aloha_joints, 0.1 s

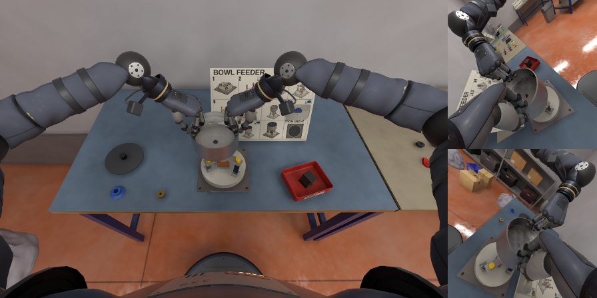R joints 81 37 -86 96 104 -57 -37, 505 -45 236, 0 1 -100, 0 100 1, 0, tips 15 39 124, 24 52 126, 6 53 125, -10 43 56, -22 42 51. L joints 75 44 -78 98 103 -64 -42, 504 100 235, 0 0 -100, -1 100 0, 0, tips 16 -39 124, 25 -53 126, 6 -53 126, -10 -43 55, -22 -42 51. Torso joints 798. Base. Head 0 55. Camera 123 -1 679, 57 0 -82, 0 -100 0
[1.309, 0.762, -1.358, 1.708, 1.801, -1.121, -0.728, 0.00, 0.016, -0.039, 0.124, 0.025, -0.053, 0.126, 0.006, -0.053, 0.126, -0.010, -0.043, 0.055, -0.022, -0.042, 0.051, 1.415, 0.644, -1.505, 1.680, 1.822, -1.002, -0.650, 0.00, 0.015, 0.039, 0.124, 0.024, 0.052, 0.126, 0.006, 0.053, 0.125, -0.010, 0.043, 0.056, -0.022, 0.042, 0.051, 0.798, 0.000, 0.000, 0.000, -0.001, 0.959]

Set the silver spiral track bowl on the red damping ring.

[1.303, 0.719, -1.366, 1.716, 1.763, -1.097, -0.678, 0.00, 0.018, -0.059, 0.116, 0.021, -0.040, 0.121, 0.005, -0.043, 0.120, -0.010, -0.043, 0.055, -0.021, -0.041, 0.051, 1.398, 0.703, -1.493, 1.702, 1.835, -1.023, -0.692, 0.00, 0.018, 0.059, 0.115, 0.021, 0.040, 0.121, 0.005, 0.044, 0.121, -0.010, 0.043, 0.056, -0.021, 0.041, 0.051, 0.798, 0.000, 0.000, 0.000, -0.001, 0.958]
